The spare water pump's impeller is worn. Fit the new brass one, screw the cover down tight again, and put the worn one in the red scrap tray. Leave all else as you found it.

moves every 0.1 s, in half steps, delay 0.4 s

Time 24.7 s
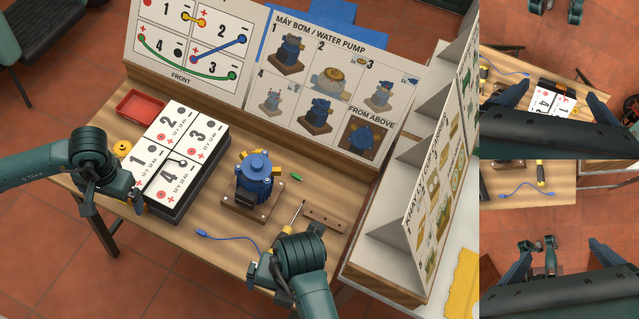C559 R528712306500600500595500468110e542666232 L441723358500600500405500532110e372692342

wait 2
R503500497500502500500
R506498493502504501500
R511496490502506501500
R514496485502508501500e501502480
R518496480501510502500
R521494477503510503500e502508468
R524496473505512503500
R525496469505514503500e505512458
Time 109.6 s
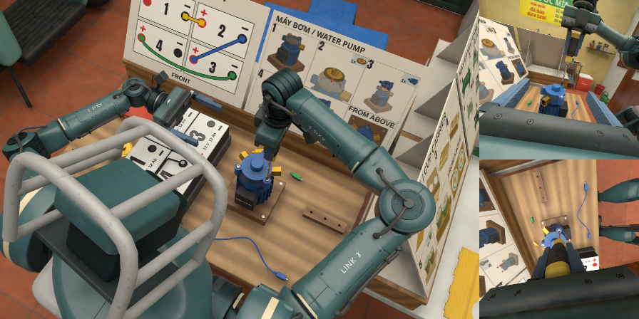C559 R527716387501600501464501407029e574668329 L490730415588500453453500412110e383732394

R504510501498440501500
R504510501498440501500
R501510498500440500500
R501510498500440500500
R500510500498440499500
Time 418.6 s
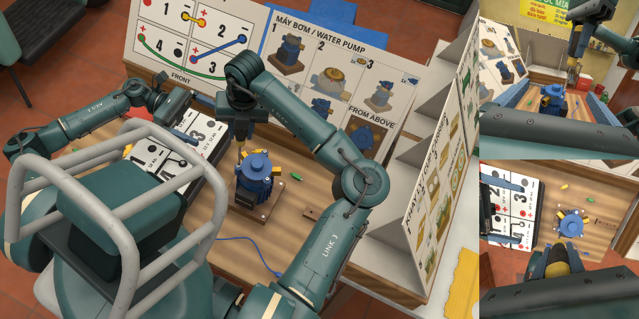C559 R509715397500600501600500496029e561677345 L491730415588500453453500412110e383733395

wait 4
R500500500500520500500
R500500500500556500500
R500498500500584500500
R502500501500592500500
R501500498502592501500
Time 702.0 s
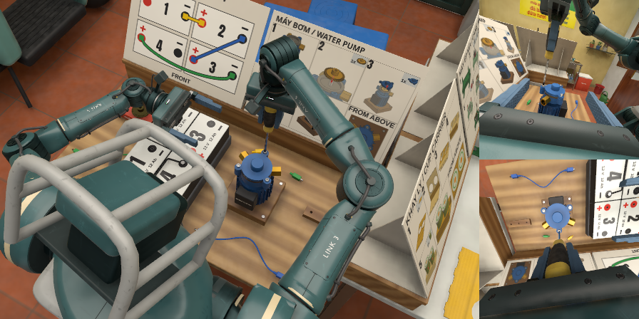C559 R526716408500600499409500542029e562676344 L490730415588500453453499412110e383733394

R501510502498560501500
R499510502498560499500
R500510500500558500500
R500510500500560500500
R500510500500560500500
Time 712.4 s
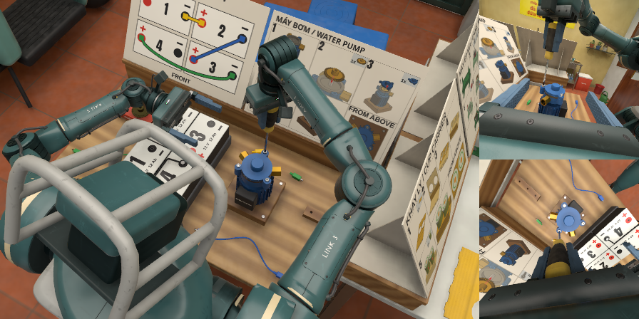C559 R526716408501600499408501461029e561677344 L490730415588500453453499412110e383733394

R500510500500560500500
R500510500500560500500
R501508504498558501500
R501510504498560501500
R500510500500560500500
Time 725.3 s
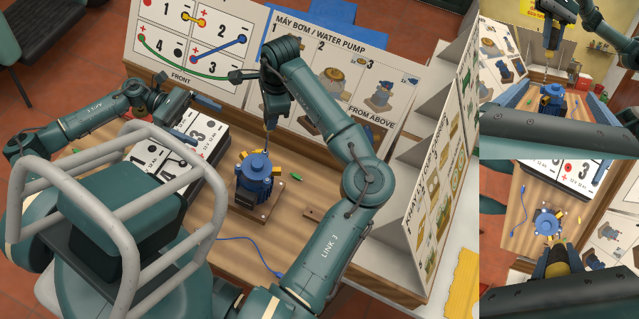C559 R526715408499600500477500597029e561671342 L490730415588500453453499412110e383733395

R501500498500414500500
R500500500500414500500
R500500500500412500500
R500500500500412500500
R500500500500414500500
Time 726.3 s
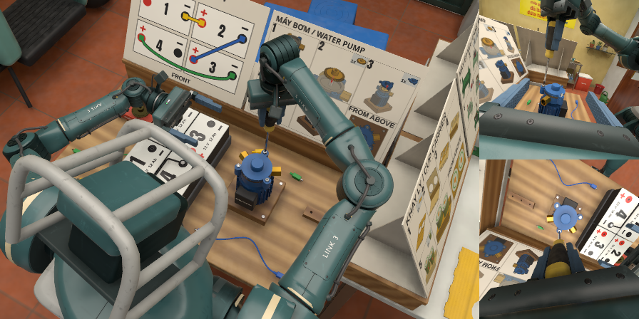C559 R526715408501600499406500467029e562676344 L490730415588500453453499412110e383733395

R500500500500414500500
R499500502498414499500
R501500502498432499500
R500500500500466500500
hold
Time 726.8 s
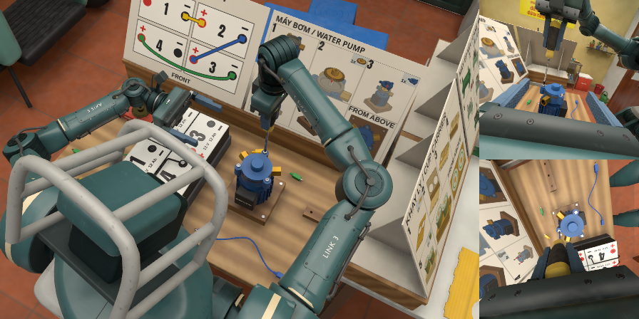C559 R526715408502600500451501413029e562677344 L490730415588500453453499412110e383733395

hold
R500500500500500500500
hold
hold
hold
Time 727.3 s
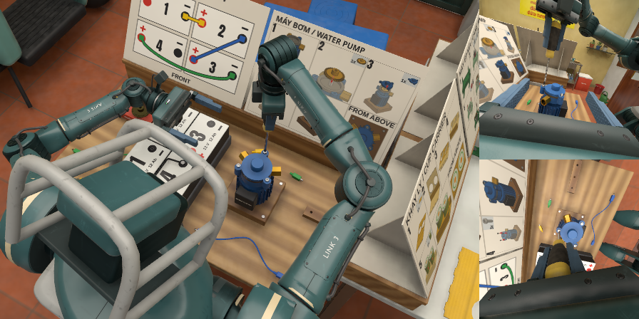C559 R526715408502600501496501400029e562678344 L490730415588500453453499412110e383733395

hold
hold
R499498502
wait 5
R500500500
hold
hold
R500502500
R500504500
R500504500
R500504500
R500506500
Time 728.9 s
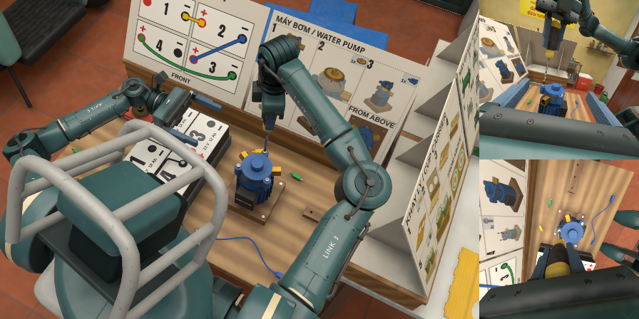C559 R526715408502600501496501400029e562678344 L490730415588500453453499412110e383733395

R500506500
R500506500
hold
hold
hold
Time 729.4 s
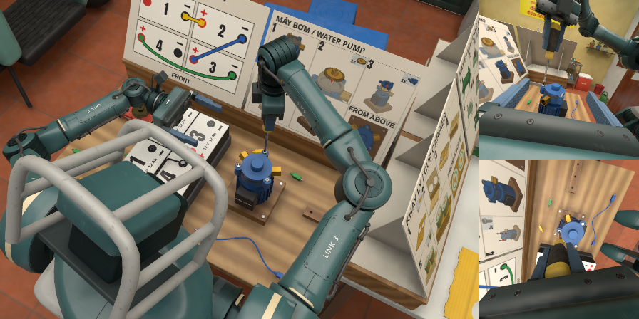C559 R526716408502600501496501400029e562678344 L490730415588500453453499412110e383733395

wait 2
R500508500
R500514500
R500516500
R500516500
R501518502498512501500
R501518502498532501500
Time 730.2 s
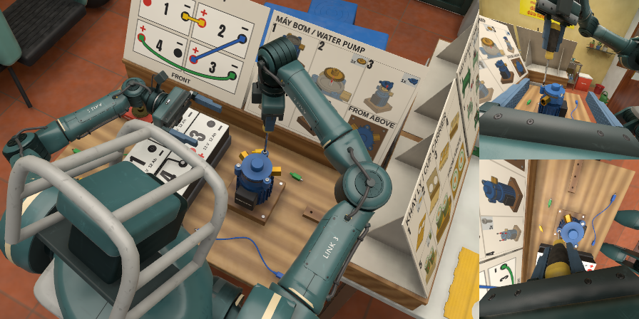C559 R526716408502600501496501400029e562678344 L490730415588500453453499412110e383733395

R498520499500548500500
R500520500500554500500
R502520501499556502500
R501520502498556501500
R501520502498556501500
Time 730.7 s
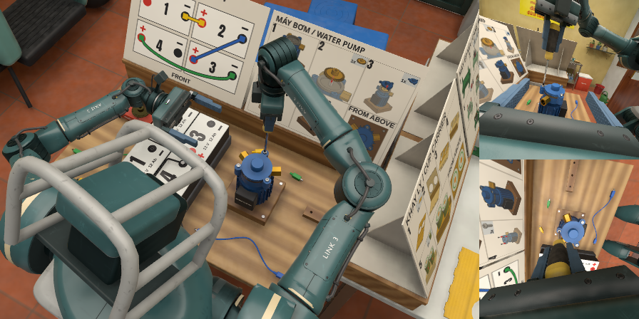C559 R526716408502600500485501401029e562678344 L490730415588500453453499412110e383733395

R501520498500554500500
R501520498500554500500
R502520501498556501500
R502520501498556501500
R500520500498556499500
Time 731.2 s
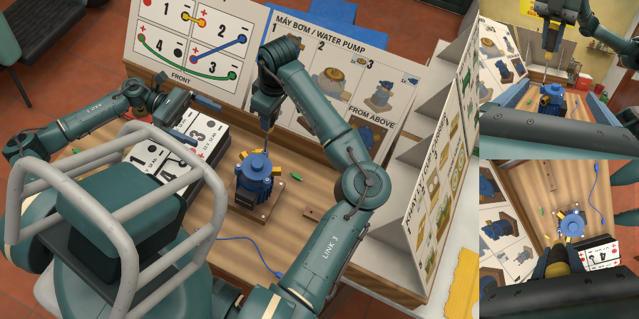C559 R526716408502600500440501420029e561678344 L490730415588500453453499412110e383733395

R500520500498554499500
R502522501498554501500
R502522501498556501500
R502520501498556501500
R500520500498556499500
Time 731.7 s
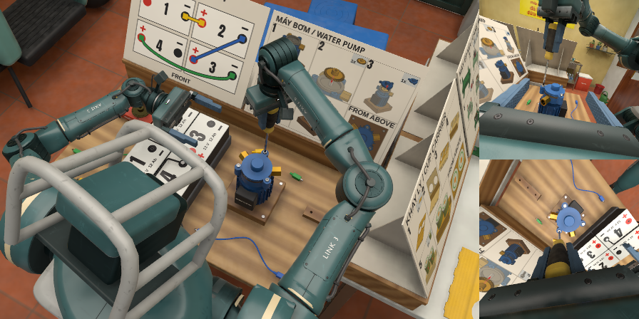C559 R526717408501600500409501459029e562677344 L490730415588500453453499412110e383733395

R500520500498554499500
R499520502498554499500
R502520501498556501500
R502520501498556501500
R504522501498554501500
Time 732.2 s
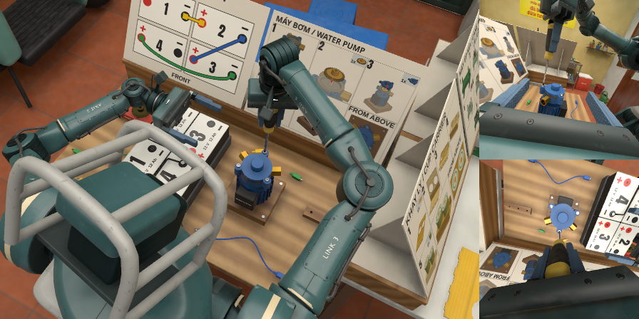C559 R526717408500600500400500508029e562676344 L490730415588500453453499412110e383733395

R499522502498554499500
R500520500498556499500
R500520500498556499500
R503522503498556501500
R504522501498556501500
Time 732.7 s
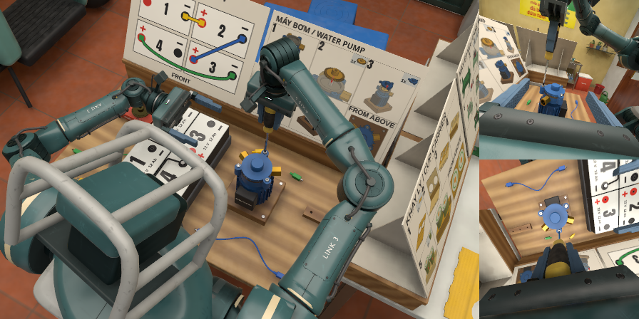C559 R526717408499600500416500554029e562676343 L490730415588500453453499412110e383733395

R501522498500556500500
R502520501498554499500
R500520500498554499500
R500522500498556499500
R504522501498556501500
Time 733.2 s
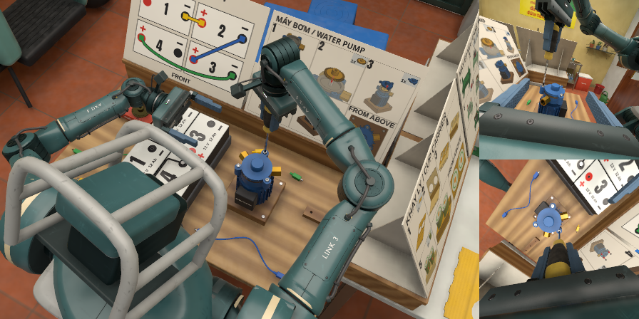C559 R526717408499600500453500588029e562675343 L490730415588500453453499412110e383733395

R504514501498542501500
R502504501498516499500
R502498501498498499500
R502498501498492499500
R502496499500492500500
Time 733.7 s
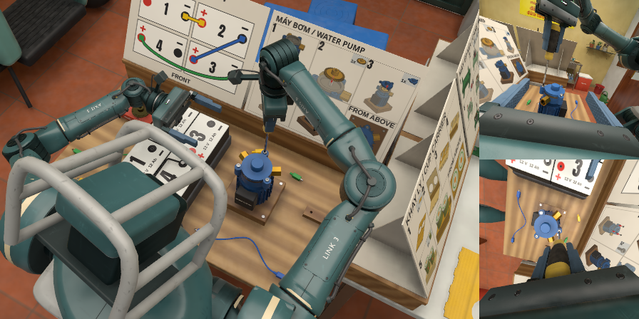C559 R526717407498600501505499600029e562674342 L490730415588500453453499412110e383733395

R501496498
R500494500
hold
R498496499
hold
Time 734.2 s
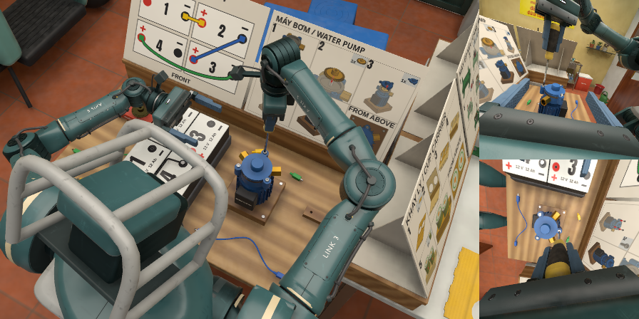C559 R526716408498600500504500600029e562674342 L490730415588500453453499412110e383733395

hold
hold
hold
hold
hold
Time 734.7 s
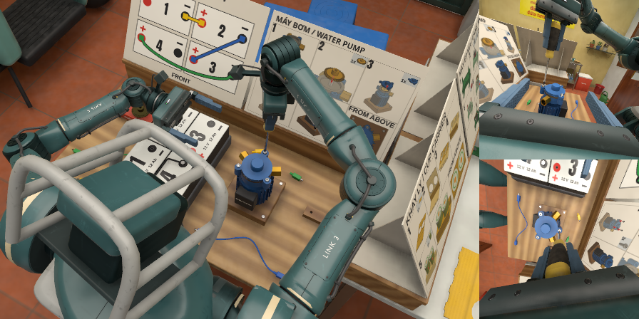C559 R526715407499600500504500600029e562673342 L490730415588500453453499412110e383733395

hold
R500500500500480500500
R500500500500446500500
R499500502498422499500
R498500501499414498500
R498500499501414498500
R500500500500414500500
R501498498500412500500
R501500498500412500500
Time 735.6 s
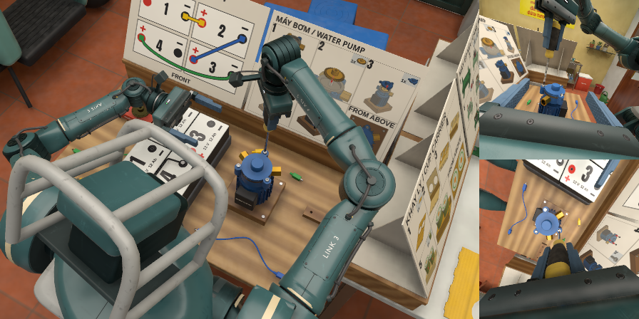C559 R526715408499600499463501593029e561674343 L490730415588500453453499412110e383733395

R501500498500412500500
R500500500500414500500
R500500500500414500500
R501500498500414500500
R501500498500412500500
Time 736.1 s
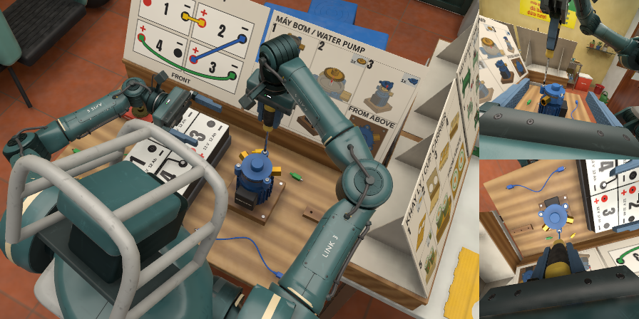C559 R526715408500600499411501546029e561676344 L490730415588500453453499412110e383733395

R502498501500412500500
R499500504498412499500
R499500504498414499500
R500500500500414500500
R501500498500414500500e504488493
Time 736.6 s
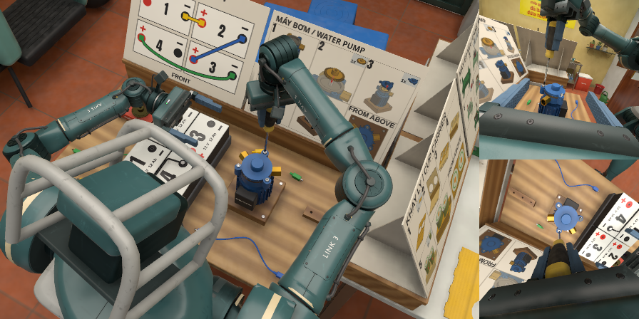C559 R526715407501600499408501460029e562677344 L490730415588500453453499412110e383733395

R501500498500414500500
R500498500500412500500
R500500500500432500500
R500500500500466500500
hold
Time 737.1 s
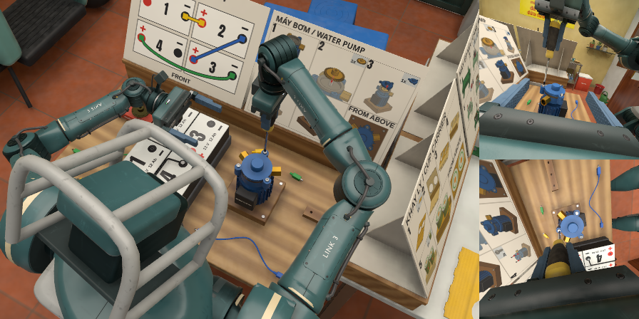C559 R526715408502600500465500406029e561676344 L490730415588500453453499412110e383733395

hold
R500500500500500500500
hold
hold
hold
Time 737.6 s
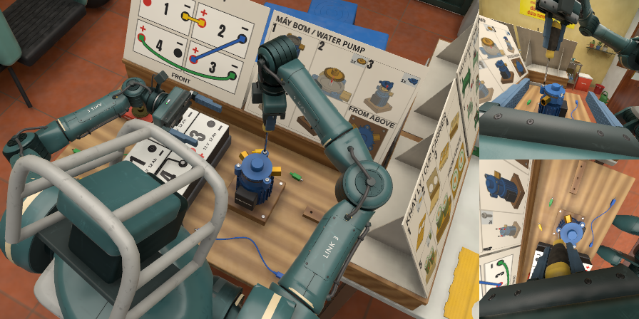C559 R526715408502600501503500400029e562677344 L490730415588500453453499412110e383733395

hold
hold
R499498502
hold
hold
R500500500
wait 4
R500504500
R500506500
R500506500
R500504500
R500506500
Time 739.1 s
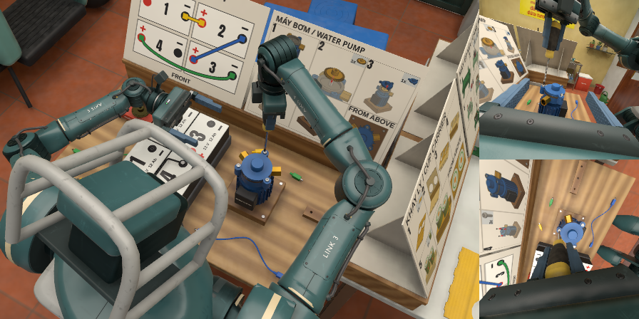C559 R526715408502600501503501400029e561677344 L490730415588500453453499412110e383733395

R500506500
hold
hold
R500506500
hold
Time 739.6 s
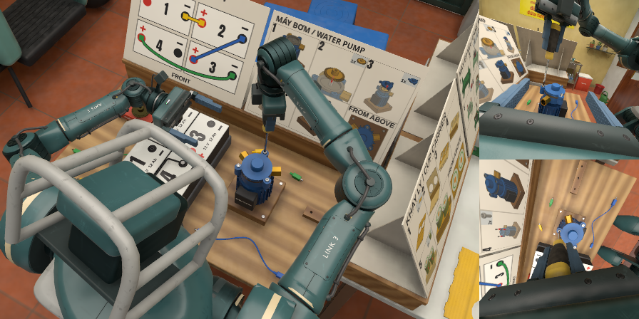C559 R526716408502600501503501400029e562678344 L490730415588500453453499412110e383733395

hold
R500508500
R500512500
R500516500
R500516500
R501518502498512501500
R501520502498532501500
R502520499499548502500
R500520500500554500500
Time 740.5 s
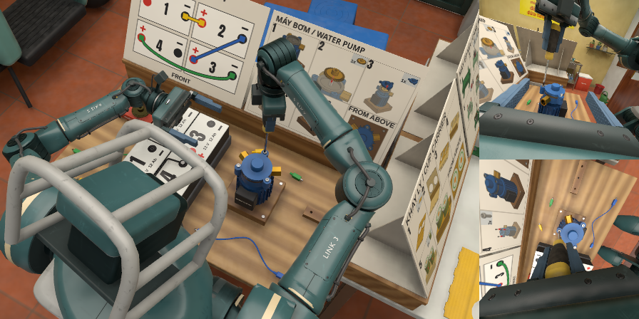C559 R526717408502600501503501400029e562678344 L490730415588500453453499412110e383733395

R499520502498556499500
R501520502498556501500
R502520499499556502500
R502520501499556502500
R499520502498554499500
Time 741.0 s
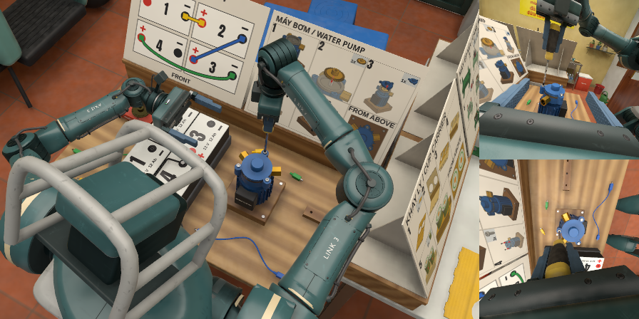C559 R526717408502600501473502404029e562678344 L490730415588500453453499412110e383733395

R499520502498554499500
R501522498500556500500
R502520501499556502500
R501520502498556501500
R501520502498554501500
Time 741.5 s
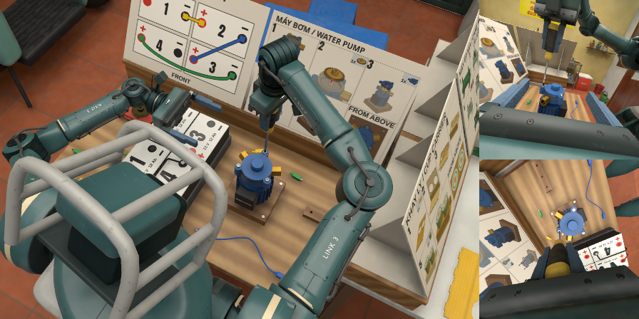C559 R526717408502600500430501428029e562677344 L490730415588500453453499412110e383733395

R499520502498554499500
R501520498500554500500
R501520498500556500500
R501520502498556501500
R501520502498554501500
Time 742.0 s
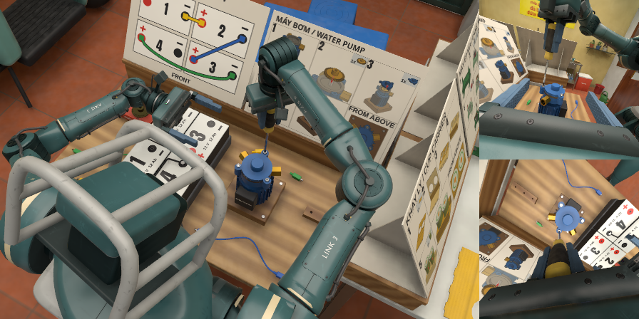C559 R526717408501600499403501476029e562676344 L490730415588500453453499412110e383733395

R502520501498554501500
R501522498500556500500
R499522502498556499500
R501520502498554501500
R501520502498556501500
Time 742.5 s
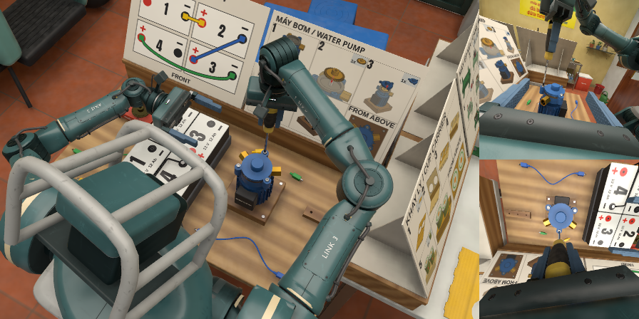C559 R526717408500600499402500520029e562675343 L490730415588500453453499412110e383733395

R503522503498554501500
R499520502498556499500
R501520498500556500500
R501520498500554500500
R503520503498554501500
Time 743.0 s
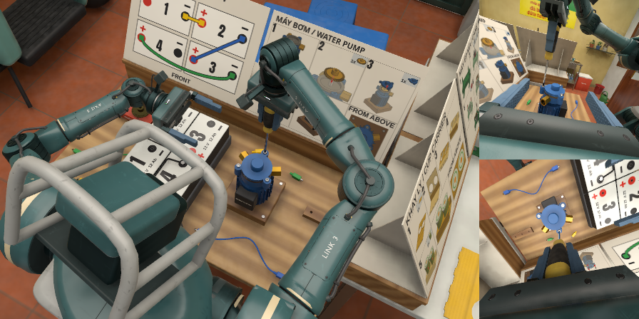C559 R526717408500600500424500565029e562675343 L490730415588500453453499412110e383733395

R502520501498554501500
R499522502498556499500
R499522502498556499500
R504514501498542501500
R504504499499516502500
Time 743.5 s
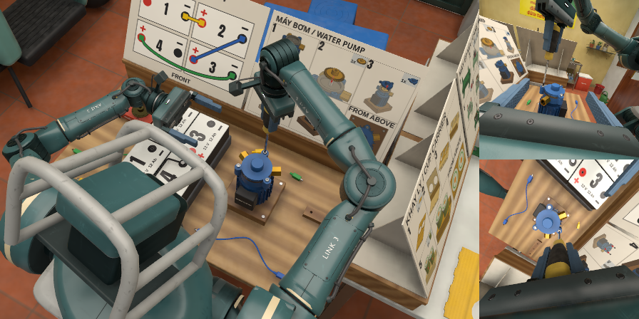C559 R526717407499600500465499594029e562673343 L490730415588500453453499412110e383733395

R504498499499498502500
R502498501498492499500
R500496500499492498500
R499494498
R501494498
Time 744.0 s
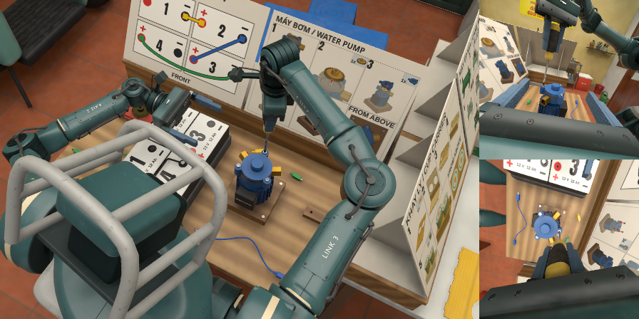C559 R526717408499600501501499600029e562673342 L490730415588500453453499412110e383733395

R500494500500500500500
hold
hold
hold
hold
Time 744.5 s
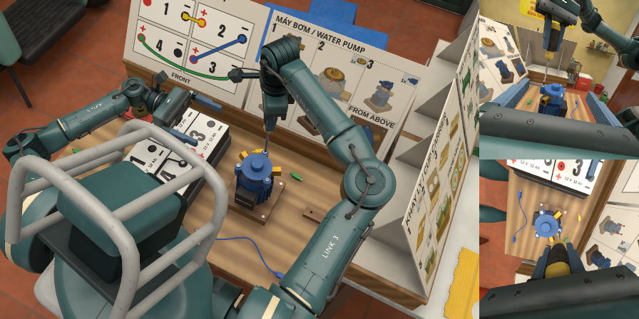C559 R526716407499600500497500600029e562672342 L490730415588500453453499412110e383733395

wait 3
R501500498500480500500
R501500498500446500500
R502500501500422500500
R502500501500414500500
R500500500500414500500
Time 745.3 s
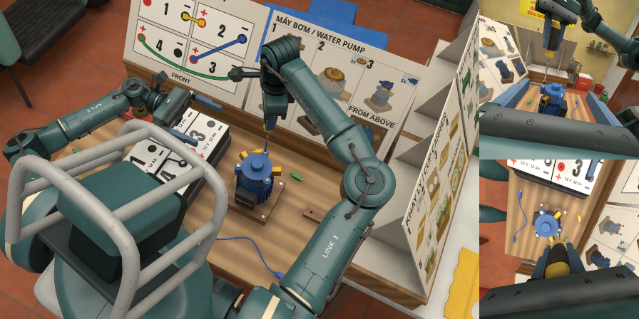C559 R526715407499600500491500600029e562672342 L490730415588500453453499412110e383733395

R500500500500414500500
R502500501500414500500
R498500499501414498500
R498500499501414498500
R499500502498414499500
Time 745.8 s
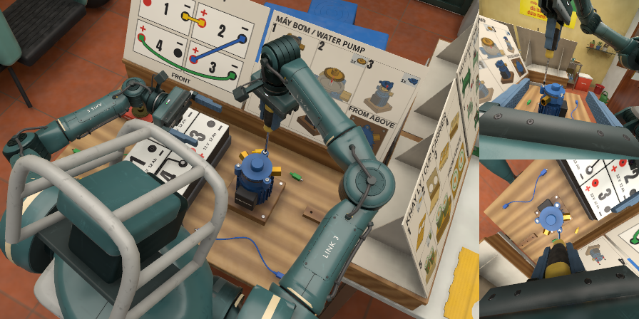C559 R526715407499600499431500572029e562674343 L490730415588500453453499412110e383733395

R499500502498412499500
R500500500500412500500
R501498498500412500500
R501498498500414500500
R500500500500414500500
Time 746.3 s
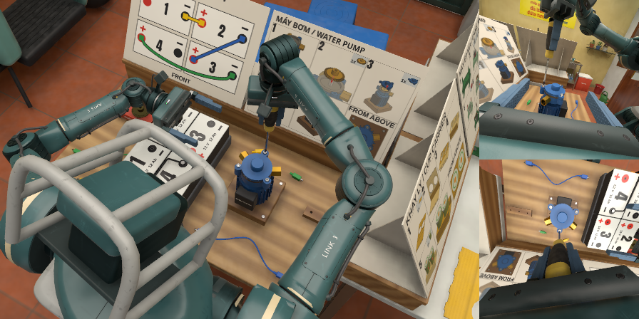C559 R526715408501600498400501493029e561676344 L490730415588500453453499412110e383733395

R500500500500412500500
R500500500500412500500
R500500500500414500500
R499500502498414499500
R501500502498412499500
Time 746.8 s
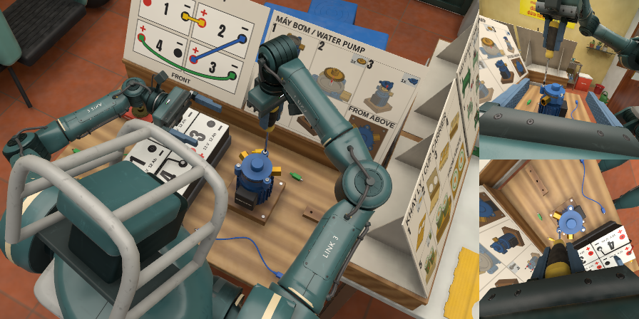C559 R526715408502600500430501428029e562677344 L490730415588500453453499412110e383733395

R500500500500432500500
R500500500500466500500
hold
hold
hold
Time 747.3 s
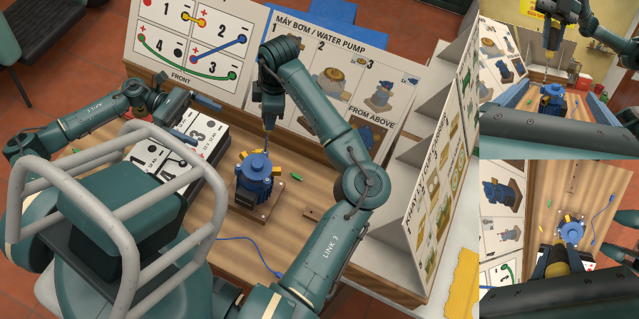C559 R526715408502600500502500400029e561678344 L490730415588500453453499412110e383733395

hold
hold
hold
hold
R498498499
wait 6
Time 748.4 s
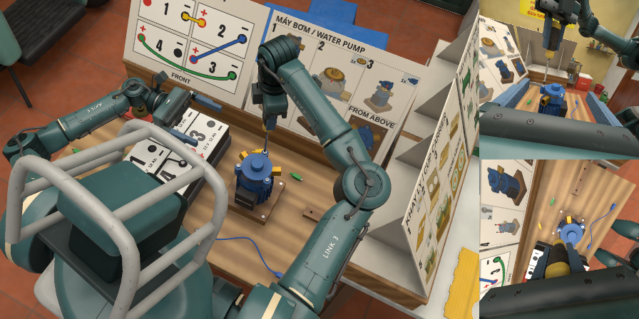C559 R526715408502600500510500400029e561678345 L490730415588500453453499412110e383733395

hold
hold
hold
R501500502
hold
R500500500
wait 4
R500500500
R500502500
R500506500
R500506500
R500506500
R500506500
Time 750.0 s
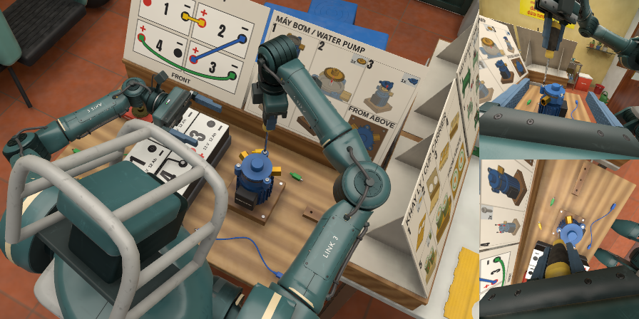C559 R526715408502600500510500400029e561679345 L490730415588500453453499412110e383733395

R500506500
hold
hold
hold
hold
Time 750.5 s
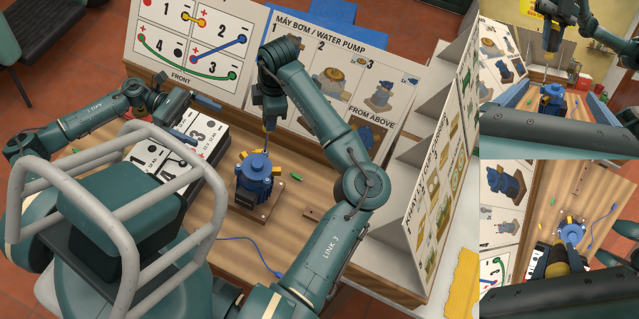C559 R526717408502600501510500400029e562679345 L490730415588500453453499412110e383733395

hold
R500510500
R500514500
R500516500
R499518502
R502518501499512502500
R502520501499532502500
R502520501499548502500
R498520501498554499500
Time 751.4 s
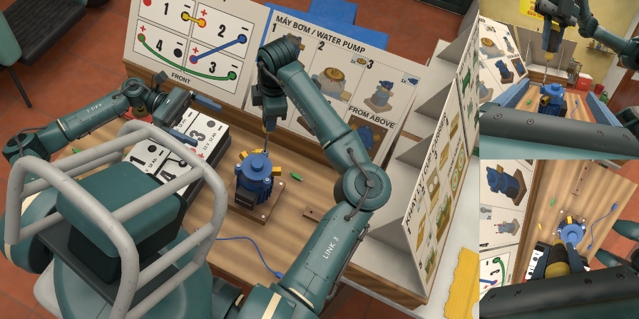C559 R526717408502600501510501401029e562679344 L490730415588500453453499412110e383733395

R498520501498556499500
R501522502498556501500
R502520501499556502500
R502520499499554502500
R500520500500554500500
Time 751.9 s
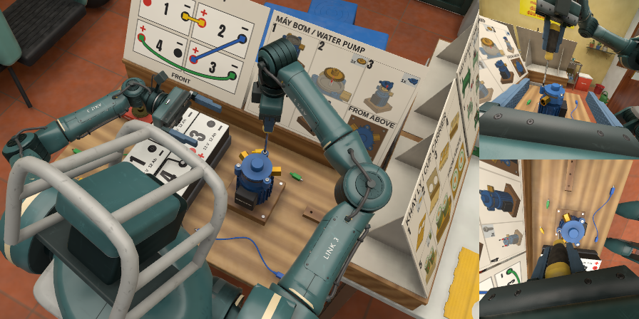C559 R526717408502600501480501402029e562679344 L490730415588500453453499412110e383733395

R501522502498556501500
R501522502498556501500
R499520502498556499500
R500520500498554499500
R501520498500556500500
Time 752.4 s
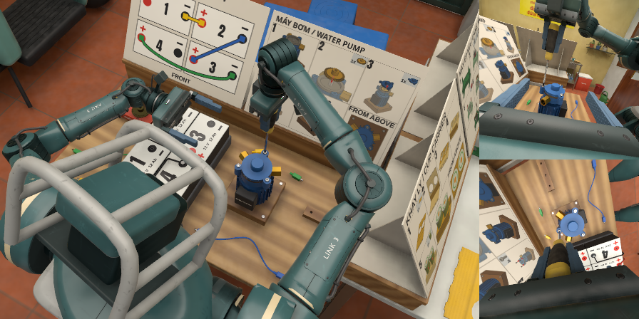C559 R526717408502600501436501424029e562679344 L490730415588500453453499412110e383733395

R502520499499556502500
R502520501498556501500
R502522501498554501500
R500522500498554499500
R500520500498556499500
